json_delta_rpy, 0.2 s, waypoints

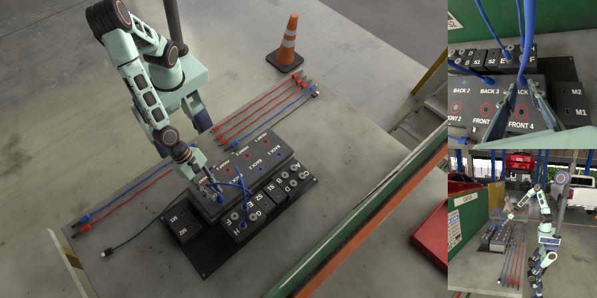R 547 -159 168, 59 16 -79, 26 -96 -1, 29. Base. Camera 881 -370 1161, -39 31 -87, 63 78 -1

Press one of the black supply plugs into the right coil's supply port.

{"arm": {"position": {"x": -18.4, "y": -4.8, "z": 19.0}, "rotation": {"roll": 0.0, "pitch": 0.1, "yaw": 0.0}}, "base": {"forward": -0.2, "left": 0.1, "turn_left": 0.0}}
